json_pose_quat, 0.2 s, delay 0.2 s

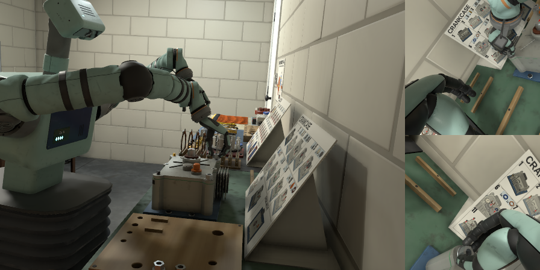R 497 196 985, 1 -1 -100, 100 7 1, 13, tips 13 25 104, 18 49 105, 3 52 105. L 364 362 1093, 1 0 -100, -98 19 -1, 66, tips 13 0 105, 20 -79 106, 5 -78 105. Camera 742 -872 1241, -26 95 -18, 96 28 6
{"right": {"position": [0.497, 0.196, 0.985], "rotation": [0.005, 0.684, 0.730, 0.001], "gripper": 0.013, "thumb": [0.013, 0.025, 0.104], "index": [0.018, 0.049, 0.105], "middle": [0.003, 0.052, 0.105]}, "left": {"position": [0.364, 0.362, 1.093], "rotation": [0.001, -0.635, 0.773, -0.003], "gripper": 0.066, "thumb": [0.013, 0.000, 0.105], "index": [0.020, -0.079, 0.106], "middle": [0.005, -0.078, 0.105]}}

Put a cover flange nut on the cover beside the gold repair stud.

{"right": {"position": [0.496, 0.193, 0.982], "rotation": [0.004, 0.334, 0.943, -0.003], "gripper": 0.030, "thumb": [0.013, 0.018, 0.104], "index": [0.018, 0.062, 0.105], "middle": [0.003, 0.060, 0.105]}, "left": {"position": [0.365, 0.361, 1.093], "rotation": [0.001, -0.635, 0.773, -0.002], "middle": [0.006, -0.079, 0.105]}}
